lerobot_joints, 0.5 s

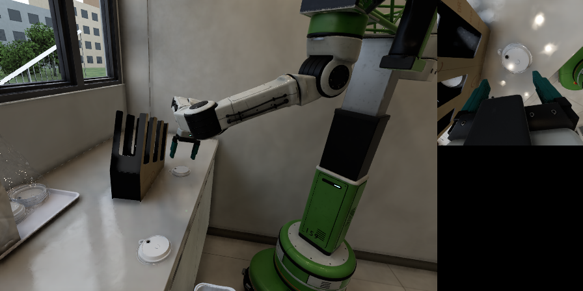R joints 21 67 92 91 -54 -92 -15, 528 -456 97, 22 -3 -97, -96 14 -23, 94. Torso joints 561. Camera 980 326 512, -60 -71 -37, -78 61 9
{"j1.pos": 21.4, "j2.pos": 66.5, "j3.pos": 92.1, "j4.pos": 90.9, "j5.pos": -53.9, "j6.pos": -92.0, "j7.pos": -15.0, "grip.pos": 100, "t1.pos": 561.3}

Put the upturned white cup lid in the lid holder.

{"j1.pos": 19.8, "j2.pos": 58.7, "j3.pos": 90.2, "j4.pos": 84.2, "j5.pos": -52.8, "j6.pos": -82.5, "j7.pos": -19.3, "grip.pos": 100, "t1.pos": 561.8}
